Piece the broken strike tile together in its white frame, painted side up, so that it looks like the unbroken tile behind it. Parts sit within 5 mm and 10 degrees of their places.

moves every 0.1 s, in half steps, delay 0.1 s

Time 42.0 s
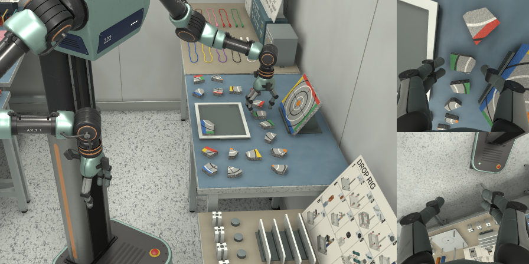C535 R436735502501600502527498596070t500456646i512543647m488543647e358664493 L572765666498600500595502532068t500543646i512458646m488458647e498686679

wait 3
L498514502
L497528504498502498500
L498528502
L498518502
L498508500
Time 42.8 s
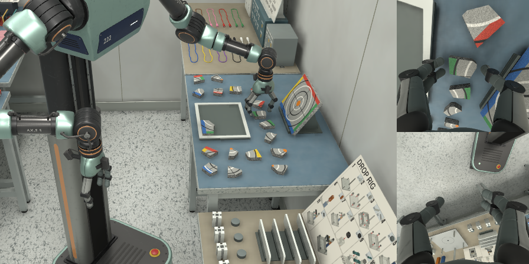C535 R437735502501600502527498596070t500456646i512543647m488543647e358664493 L572770666499600499595502531068t500543646i512458646m488458647e498687677

hold
hold
hold
Lt500492500i500508500m500508500
Lt500488500i500512500m500512500
Lt500488500i500512500m500512500
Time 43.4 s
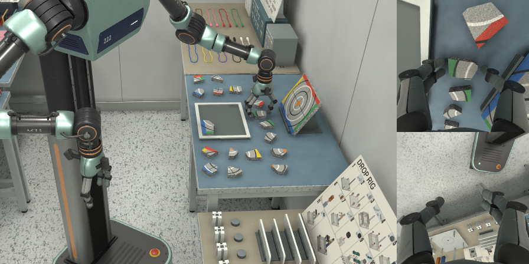C535 R436735502501600502527498596070t500456646i512543647m488543647e358664493 L572771666499600499595502531061t500540646i512461647m488462647e498687677

Lt500497500i500503500m500503500
Lt500494498i500504499m500504499
Lt500489497i500507498m500507498
hold
Lt500488498i500509499m500509499
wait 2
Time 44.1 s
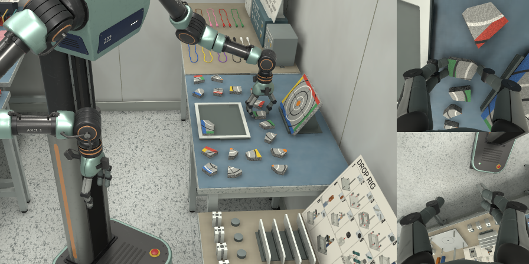C535 R437735502501600502527498596070t500456646i512543647m488543647e358664493 L572771666499600499595502531051t500534645i512466647m488466647e498687677

L498476500
L496456497500498500500
L480450487500484500500
L456458469500464502500
L433474450500442500500
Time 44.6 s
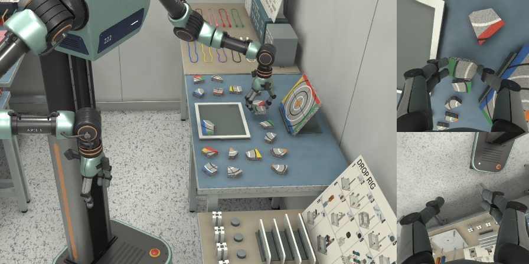C535 R437735502501600502527498596070t500456646i512543647m488543647e358664493 L569764664499600499593501538050t500534645i512467647m488467647e496686681

L413488432500424500500
L402498425500416500500
L402498423498414500500
L404498423498416500500
L406500425498416502500
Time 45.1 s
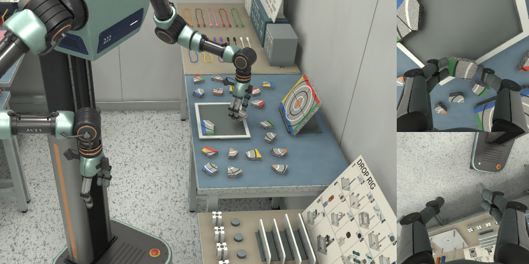C535 R436735502501600502527498596070t500456646i512543647m488543647e358664493 L544761645501600499541501591050t500534645i512467647m488467647e474692683

L417504435500426502500
L431506445500438502500
L451508460500454500500
L471508477500472500500
L485506492
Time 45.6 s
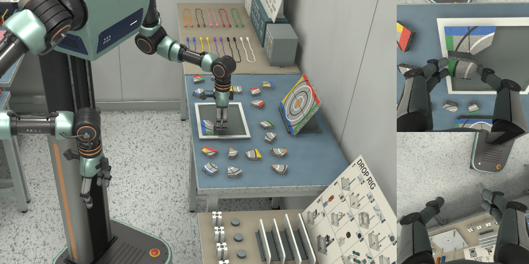C535 R436736502501600502527498596070t500456646i512543647m488543647e358664493 L529763633501600499495501600050t500534645i512467647m488467647e461697674

hold
L500500502
hold
hold
hold
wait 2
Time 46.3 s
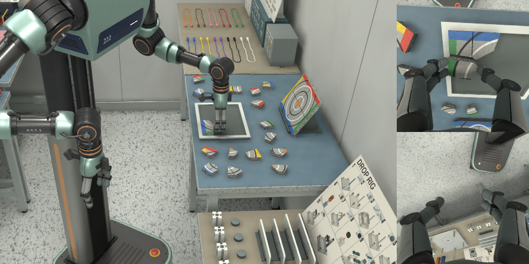C535 R436735502501600502527498596070t500456646i512543647m488543647e358664493 L528764632501600499492501600050t500534645i512467647m488467647e459698673

hold
hold
hold
hold
L500500502
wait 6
L498498500500498500500
L498500500
L498502500500498500500
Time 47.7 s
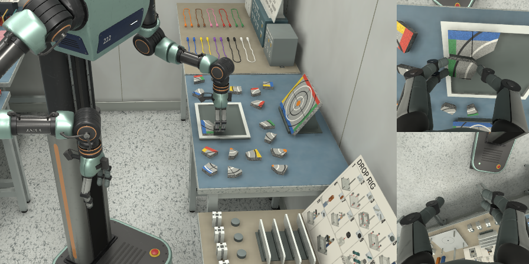C535 R436735502501600502527498596070t500456646i512543647m488543647e358664493 L528764632501600499492501600050t500534645i512467647m488467647e459698673

L498506502
L498510502
L500512502
L500510500
L500510500
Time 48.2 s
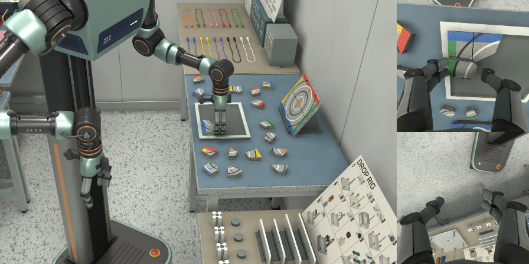C535 R436735502501600502527498596070t500456646i512543647m488543647e358664493 L528766632500600499491501600050t500534645i512467647m488467647e459698671

L498508500
L496504499
hold
L496502499
L498502500
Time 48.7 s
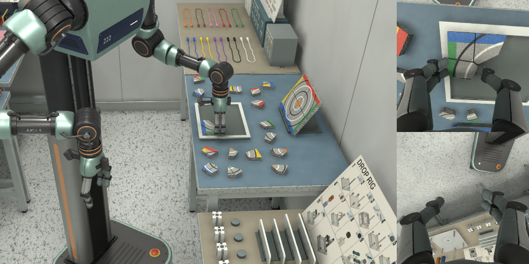C535 R436735502501600502527498596070t500456646i512543647m488543647e358664493 L527768632501600499491501600050t500534645i512467647m488467647e458698671

hold
L500500502
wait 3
Lt500495499i500505499m500505499
L498496500t500499500i500501500m500501500
Lt500501500i500498500m500498500
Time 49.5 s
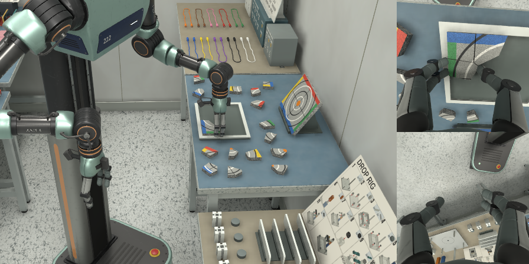C535 R436735502501600502527498596070t500456646i512543647m488543647e358664493 L527769632501600499491501600051t500534645i512466647m488466647e458698670

L498494500t500502500i500497500m500497500
L500478502t500503500i500496500m500496500
L504460503t500505500i500496500m500495500
L525448508m500497500
L553448514
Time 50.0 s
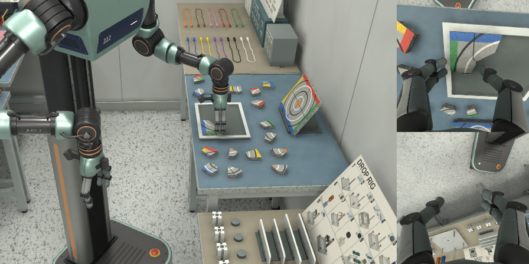C535 R436735502501600502527498596070t500456646i512543647m488543647e358664493 L528763632501600499491501600060t500539646i512462647m488462647e459698672

L576464517
L582486518
L567498514
L541500510
L518498505
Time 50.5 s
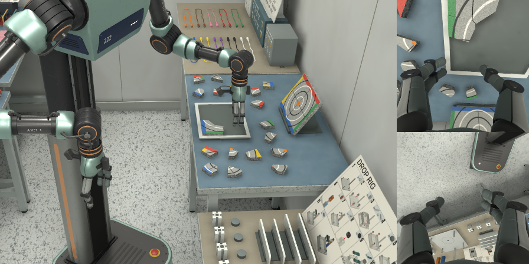C535 R437736502501600502527498596070t500456646i512543647m488543647e358664493 L546757635500600499491501600063t500540646i512461647m488461647e476696674

hold
hold
L498498502
B500501499
B498503491
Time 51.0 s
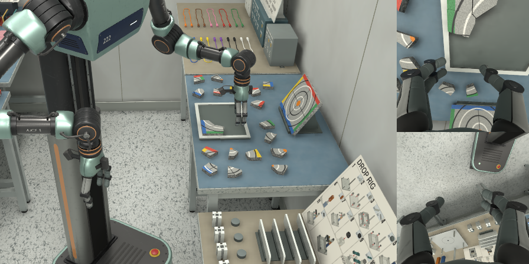C535 R436735502501600502527498596070t500456646i512543647m488543647e358664493 L547757635501600499491501600063t500540646i512461647m488461647e477696674

B495506477
B491510460
B489513446
B487516436
B486518429
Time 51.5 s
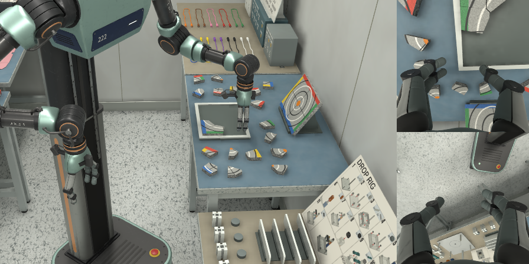C535 R423736506501600502539498592070t500456646i512543647m488543647e346663504 L549757625500600499503501600063t500540646i512461647m488461647e483696673

B485519427
B486518430
B487516436
B490512449
B493509463
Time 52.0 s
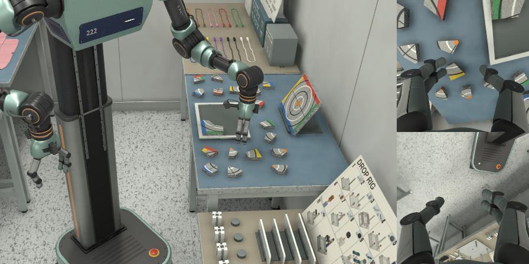C535 R399735520502600501560498580070t500456646i512543647m488543647e324664536 L550757605500600499527501596063t500540646i512461647m488461647e497696666

B496505481
hold
hold
hold
hold
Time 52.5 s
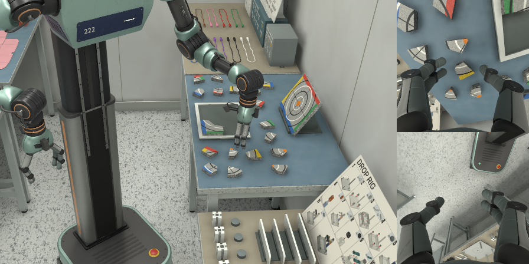C535 R394735523502600501564498577070t500456646i512543647m488543647e319664546 L549757600500600499532501595063t500540645i512461647m488461647e501696664

hold
L500498502500496500500t500499500i500501500m500501500
L506500499500480500500t500495500i500505500m500505500
L513502492500458500500
L522504485500430500500t500495500i500505500m500505500
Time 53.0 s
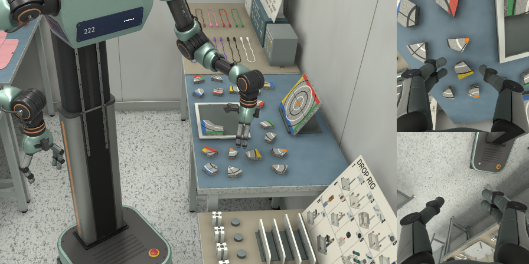C535 R394735523502600501564498577070t500456646i512543647m488543647e319664546 L550757599500600499518501598056t500537646i512464647m488464647e501696662

L529506482500408500500t500496499m500503499
L531508480500400500500t500498500m500501500
L533508481498396498500
L533506481498396498500
L531506482500396500500
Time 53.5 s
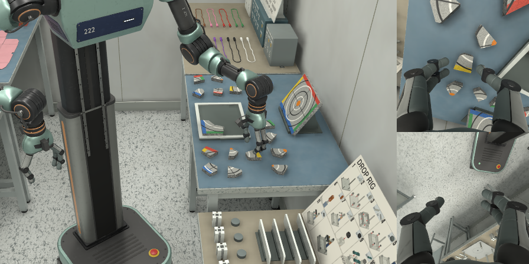C535 R394736523502600501564498577070t500456646i512543647m488543647e319664546 L558759594501600499443501582051t500534645i512467647m488466647e504696655

L531506482500398500500
L533506481500396498500
L533506481500396498500
L531506480498398498500
L531506480498396498500
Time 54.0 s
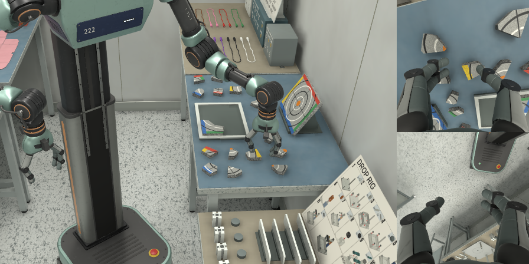C535 R394736523502600501564498577070t500456646i512543647m488543647e319664546 L566761589501600501400501504051t500534645i512467647m488466647e509695646

L531506480500398500500
L533502481500398500500
L533500481500396498500
L531498480500394498500
L531498480500396498500
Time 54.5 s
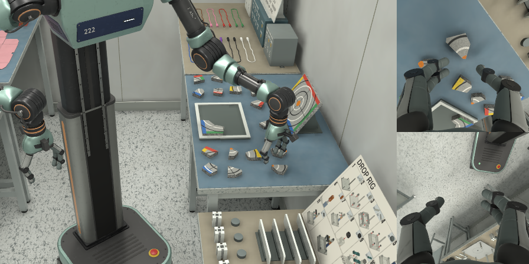C535 R394735523502600501564498577070t500456646i512543647m488543647e319664546 L575763583501600502436502423051t500534645i512467647m488466647e515692635

L529502484500410498500
L522508487500426500500
L516510490498446500500
L509508495498468498500
L504504499500484498500
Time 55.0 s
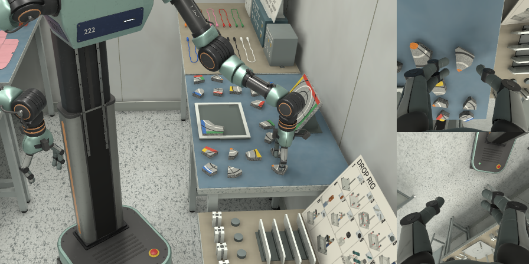C535 R394736523502600501564498577070t500456646i512543647m488543647e318664546 L581765579499600502498502400051t500534645i512467647m488466647e521687627

L500502502
hold
hold
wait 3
L498496500
hold
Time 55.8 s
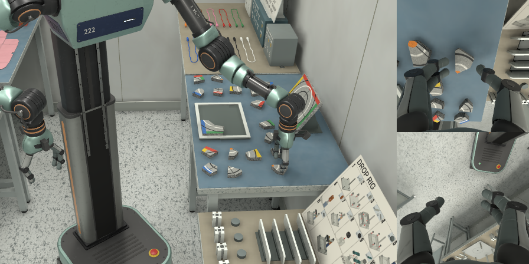C535 R394736523502600501564498577070t500456646i512543647m488543647e318664546 L581765579500600502502502400051t500534645i512467647m488466647e521686625

hold
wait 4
L500514502
L499530504
L499532504
L500520502
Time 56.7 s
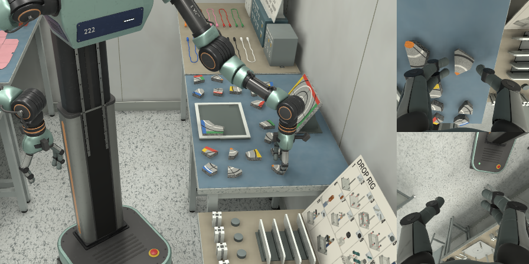C535 R394735523502600501564498577070t500456646i512543647m488543647e318664546 L581768579500600502502502400051t500534645i512467647m488466647e521685624

L500508500
hold
hold
hold
Lt500492500i500509500m500509500
Lt500488500i500512500m500512500
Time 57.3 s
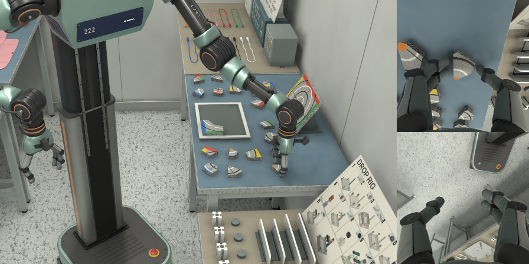C535 R394736523502600501564498577070t500456646i512543647m488543647e318664546 L581771579500600502502502400048t500533646i512468647m488468647e522684622

Lt500488500i500512500m500513500
Lt500497499i500503499m500503499
Lt500494498i500505498m500504498
Lt500490496i500508497m500507497
Lt500489497
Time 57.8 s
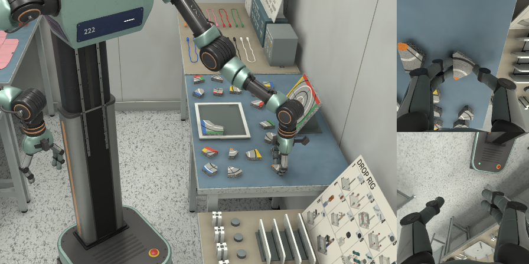C535 R394736523502600501564498577070t500456646i512543647m488543647e318664546 L581771579500600502502502400034t500526645i512475647m488476646e522684622

Lt500488497i500509498m500508498
Lt500489497
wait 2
L500478502
L495456505498502500500
L482448524498516500500
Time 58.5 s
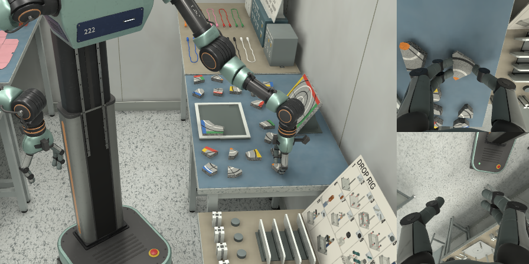C535 R394736523502600501564498577070t500456646i512543647m488543647e318664546 L581767579500600502501502400033t500525645i512475647m488476646e521686625

L463458547500534502500
L441474572502556502500
L424490588500574500500
L414500600500584500500
L414500602500584502500
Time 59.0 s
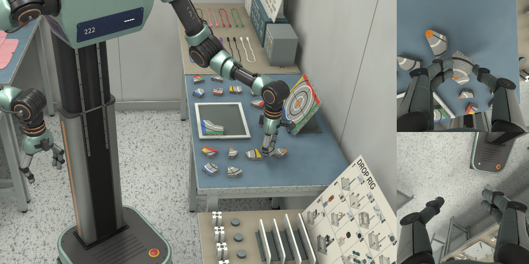C535 R394735523502600501564498577070t500456646i512543647m488543647e318663546 L566761597501600502451502413033t500525645i512475647m488476646e510694653

L412500602502586502500
L412498602500588500500
L414498602500586500500
L414498602500584502500
L412500604500586502500
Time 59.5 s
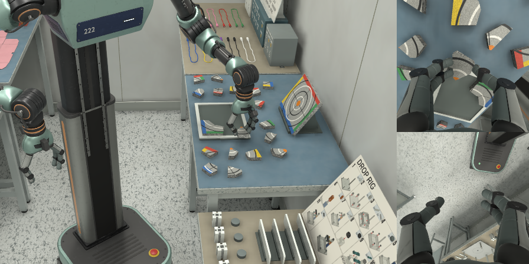C535 R394735523502600501564498577070t500456646i512543647m488543647e319664546 L546761621503600501407503464033t500525645i512475647m488476646e502688682

L414500600500584502500
L422504591502576502500
L434506575500564502500
L454510552500546502500
L471510534500528500500
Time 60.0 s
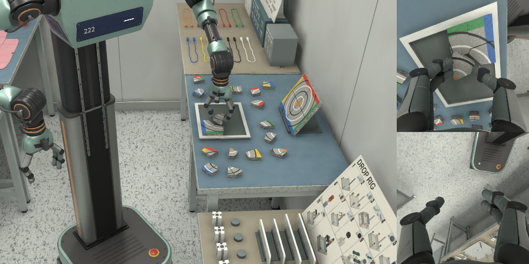C535 R394735523502600501564498577070t500456646i512543647m488543647e319664546 L527762645502600499405502530033t500525645i512475647m488476646e503664707

L487506516500512500500
hold
hold
hold
hold
hold
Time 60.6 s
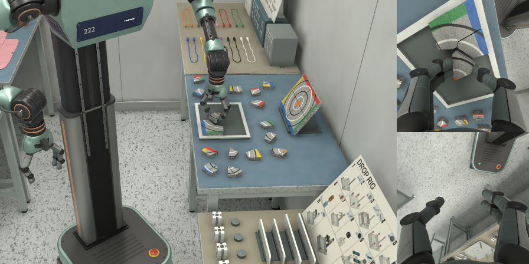C535 R394735523502600501564498577070t500456646i512543647m488543647e319664546 L525764648502600499408502538033t500525645i512475647m488476646e503660710

hold
L500500500
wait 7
L500498498500502500500
L501500496
L501506496
L500510500
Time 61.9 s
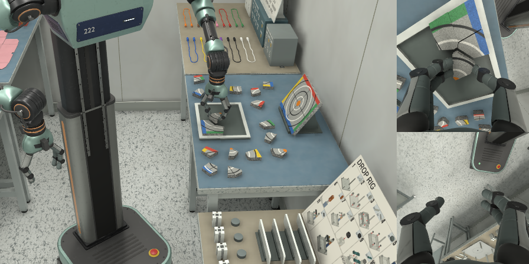C535 R394735523502600501564498577070t500456646i512543647m488543647e319664546 L525764647502600499408502539033t500525645i512475647m488476646e501661709

L500510500
L500510500
L500512500
L500510500
L496508497
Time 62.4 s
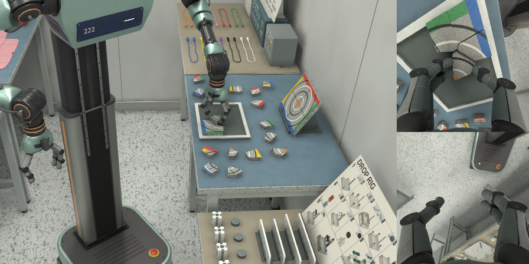C535 R394735523502600501564498577070t500456646i512543647m488543647e319664546 L525767647502600499408502539033t500525645i512475647m488476646e498664708

L496508497
L498508500
hold
hold
hold
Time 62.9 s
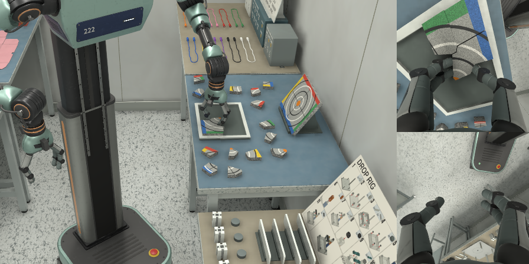C535 R394735523502600501564498577070t500456646i512543647m488543647e319664546 L525769647502600499408502539033t500525645i512475647m488476646e495667707

hold
Lt500493498i500506498m500504499
Lt500499500i500501500m500501500
Lt500501500i500499500m500499500
L500496500t500503500i500497500m500498500
L498484500t500504500i500496500m500496500
L502472498500502500500t500506500i500494500m500494500
L522468485500510500500i500496500m500495500
L545474468500520500500
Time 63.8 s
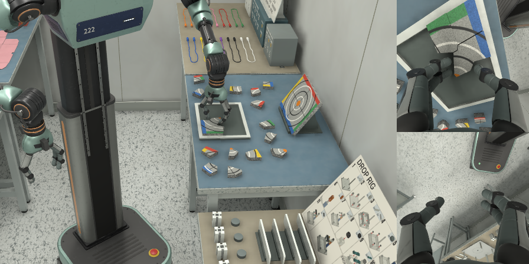C535 R394735523502600501564498577070t500456646i512543647m488543647e319664546 L525765646502600499408502540044t500531646i512470647m488470647e498664708

L575484446500532500500
L595494433502542500500
L606498425500548500500
L607500423500548500500
L607500423500548500500
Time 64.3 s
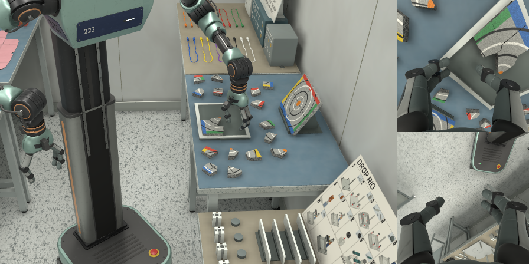C535 R394735523502600501564498577070t500456646i512543647m488543647e319664546 L547763631501600499427502568047t500533645i512469647m488468647e506675697

L604498425500548500500
L608498425500550498500
L604498427500548498500
L593502433500544498500
L577506445500536498500
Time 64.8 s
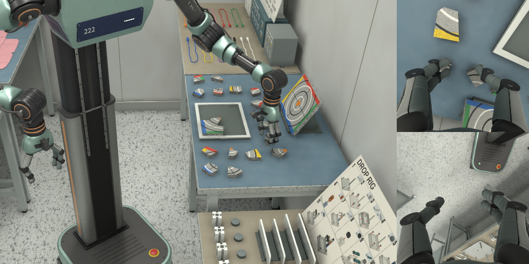C535 R394735523502600501564498577070t500456646i512543647m488543647e319664546 L574763611500600499461501592047t500533645i512469647m488468647e515689666

L554510462500526498500
L532508478500516498500
L513504494
hold
hold
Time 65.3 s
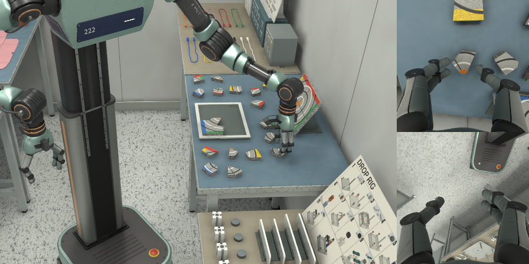C535 R394735523502600501564498577070t500456646i512543647m488543647e318664546 L584765603500600499477501597047t500533645i512469647m488468647e521688649

hold
hold
hold
hold
hold
hold
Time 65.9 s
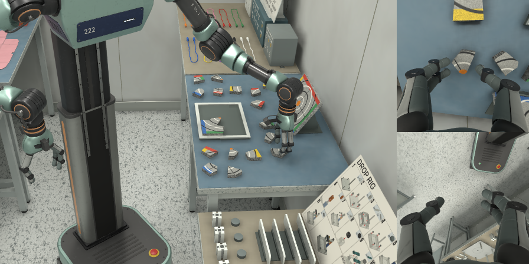C535 R394735523502600501564498577070t500456646i512543647m488543647e319664546 L584765603500600499477501597047t500533645i512469647m488468647e521688649

hold
hold
L500498502
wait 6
L498514502
L498530502498500498500
L498530502
L500518502
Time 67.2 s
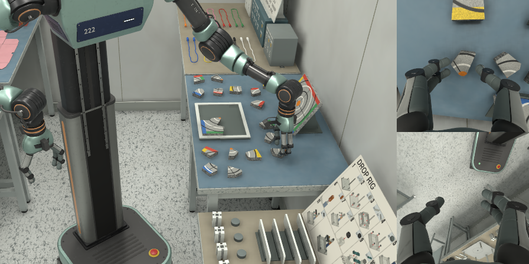C535 R394735523502600501564498577070t500456646i512543647m488543647e319664546 L584769603501600498477502597047t500533645i512469647m488468647e521689647

L500508502
L498502502
hold
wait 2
Lt500496500i500504500m500504500
Lt500488500i500512500m500512500
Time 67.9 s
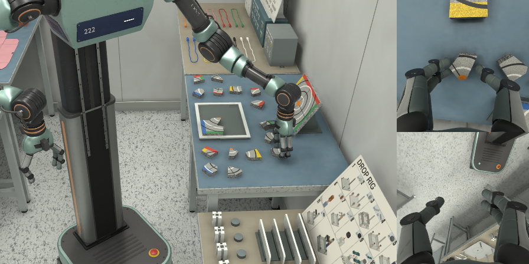C535 R394735523502600501564498577070t500456646i512543647m488543647e319664546 L584771603501600498477502597047t500533645i512469647m488468647e521689647

Lt500488500i500512500m500512500
Lt500498500i500502500m500501500
Lt500496498i500503499m500502499
Lt500491497i500506498m500505498
Lt500489496i500508497m500508497
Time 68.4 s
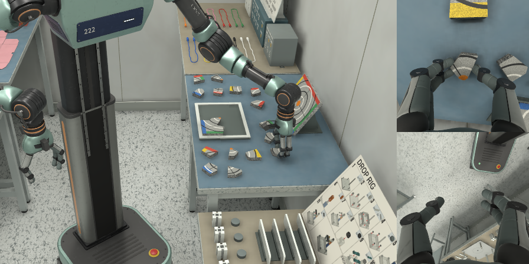C535 R394735523502600501564498577070t500456646i512543647m488543647e319664546 L584771603501600498477502597033t500525645i512476647m488475647e521689647

hold
Lt500490497i500509497m500509498
Li500509498
hold
L498494502
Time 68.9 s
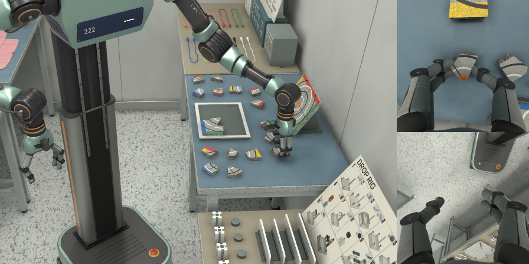C535 R394735523502600501564498577070t500456646i512543647m488543647e319664546 L584771603501600498477502597030t500524645i512477646m488477646e521689647

L498476502
L497458504500496500500
L488452514500482500500
L474456528500462500500
L455474544500438502500
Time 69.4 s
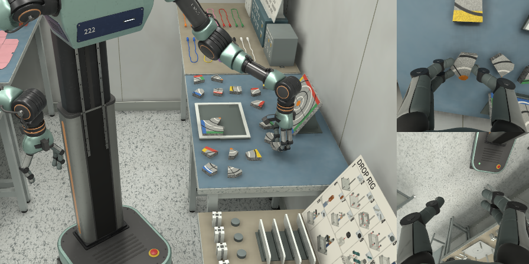C535 R394736523502600501564498577070t500456646i512543647m488543647e318664546 L582763605502600498465502594030t500524645i512477646m488477646e519689655

L445488557500418500500
L438498562500410500500
L438498562500408500500
L438498562498408502500
L438498562498406500500
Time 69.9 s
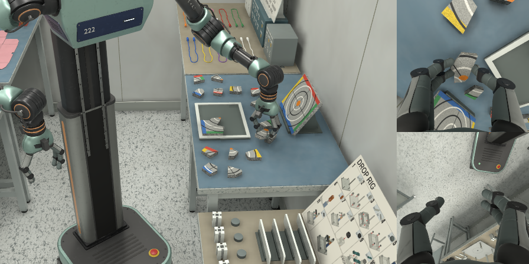C535 R394735523502600501564498577070t500456646i512543647m488543647e319664546 L569762619502600500413502550030t500524645i512477646m488477646e514686673

L438498564500406500500
L438498562500406502500
L439498560500408502500
L436500561500406500500
L436500563500406500500
